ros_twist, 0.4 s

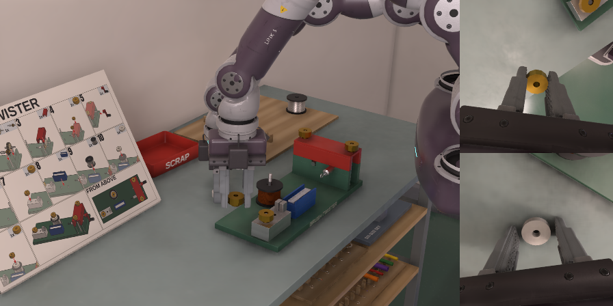R 545 -106 12, 0 0 -100, -26 97 0, 52. L 448 171 153, 0 1 -100, -96 -28 0, 28. Base. Camera 194 1313 790, 21 -88 -43, -97 -23 2

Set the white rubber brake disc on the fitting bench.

right_twist: {linear: {x: -0.002, y: -0.001, z: 0.026}, angular: {x: 0.02, y: -0.04, z: 0.00}}
right_gripper: {position: 0.074}
left_twist: {linear: {x: 0.000, y: 0.000, z: 0.000}, angular: {x: 0.00, y: 0.00, z: 0.00}}
left_gripper: {position: 0.019}
cmd_vel: {linear: {x: 0.000, y: 0.000}, angular: {z: 0.000}}
